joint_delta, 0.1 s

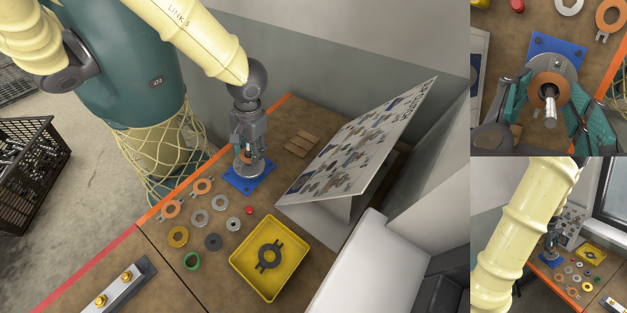R joints 143 3 33 117 -37 -38 -35, 602 23 104, 0 0 -100, -100 -3 0, 55. Torso joints 609. Base. Camera 874 -261 588, -47 40 -79, 71 70 -7

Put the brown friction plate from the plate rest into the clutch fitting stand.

R499498499501499503501494 B500500500
